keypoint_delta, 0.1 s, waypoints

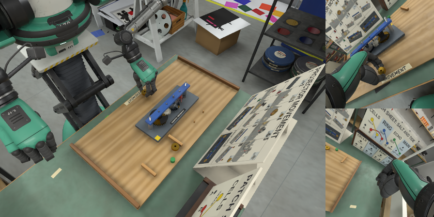R -244 461 243, 0 100 0, 71 0 -70, 0, tips 21 44 80, 17 48 124, 6 44 75, -10 40 66, -22 38 59. L -65 689 624, 0 100 1, -77 0 64, 20, tips 15 -28 125, 24 -64 126, 6 -63 126, -10 -40 59, -21 -40 54. Base. Camera 724, 1 79 61, 100 -1 0

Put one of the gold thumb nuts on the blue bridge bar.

R500500501500500498500500498t500500500i500500500m500500500r500500500l500500501 L504487500511501490490501511t501488497i499507498m500506498r500499498l500500499 B500500499
